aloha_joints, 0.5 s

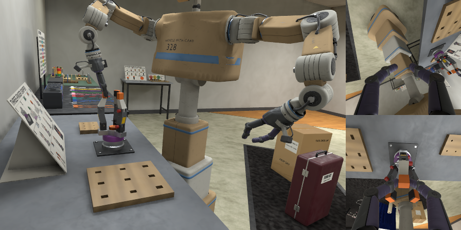R joints 105 11 -124 74 -65 39 -89, 405 -165 256, -26 11 -96, -46 -89 2, 17, tips 0 -16 145, 0 18 146. L joints 90 68 -128 72 -62 54 -133, 266 429 188, -19 -67 -72, 74 -57 34, 25, tips 0 21 146, 0 -20 147. Torso joints 664. Base. Camera 1002 649 422, -78 -58 -24, -61 79 8
[1.565, 1.182, -2.233, 1.254, -1.085, 0.950, -2.313, 0.20, 0.000, 0.021, 0.146, 0.000, -0.020, 0.147, 1.839, 0.192, -2.167, 1.294, -1.126, 0.675, -1.554, 0.13, 0.000, -0.016, 0.145, 0.000, 0.018, 0.146, 0.664, 0.000, 0.000, 0.000]

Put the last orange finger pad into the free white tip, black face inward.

[1.565, 1.180, -2.233, 1.252, -1.086, 0.951, -2.313, 0.20, 0.000, 0.021, 0.146, 0.000, -0.020, 0.147, 1.837, 0.189, -2.170, 1.289, -1.125, 0.675, -1.556, 0.17, 0.000, -0.020, 0.145, 0.000, 0.021, 0.146, 0.664, 0.000, 0.000, 0.000]
